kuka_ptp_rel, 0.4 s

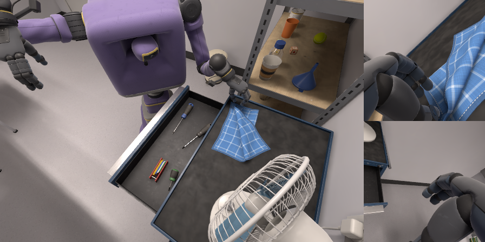R joints 122 59 -75 112 -92 98 -127, 438 -280 477, 0 0 -100, 100 0 0, 83, tips 17 -11 104, 26 92 107, 7 92 107. L joints 13 13 3 128 -19 -97 33, 453 383 160, 19 16 -97, -71 -66 -25, 24, tips 17 -20 106, 26 -60 107, 7 -60 107. Torso joints 410. Camera 903 47 772, -55 8 -83, 22 97 -6

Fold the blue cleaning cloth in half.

L: PTP_REL {A1 14.74, A2 -1.13, A3 0.00, A4 -13.57, A5 0.87, A6 -5.16, A7 -1.34}
L: GRIP(39.8)
